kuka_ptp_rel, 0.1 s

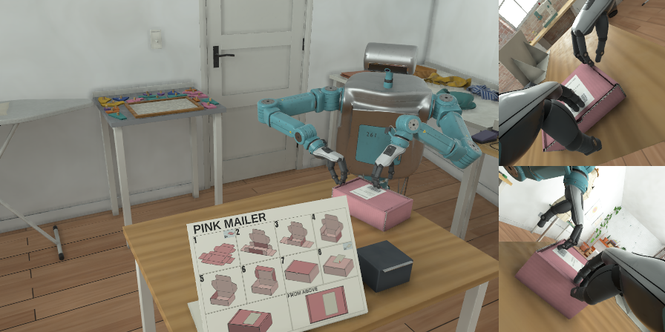R joints 96 60 -85 109 92 -26 -10, 595 -150 84, 26 33 -91, 55 72 42, 8, tips 15 35 125, 21 58 125, 4 58 126. L joints 85 15 -56 98 54 -93 30, 561 6 89, -9 7 -99, -79 60 12, 67, tips 15 -5 124, 21 -86 125, 4 -88 125. Torso joints 148. Base. Camera 2124 -117 801, -89 -22 -41, -24 97 1

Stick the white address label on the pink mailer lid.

R: PTP_REL {A1 0.79, A2 0.23, A3 0.56, A4 0.44, A5 0.20, A6 -1.02, A7 0.62}
L: PTP_REL {A1 0.65, A2 -0.17, A3 0.39, A4 0.03, A5 0.47, A6 -0.68, A7 0.13}
L: GRIP(66.4)
L: SET_middle({middle_x 1.1, middle_y -0.9, middle_z 0.9})
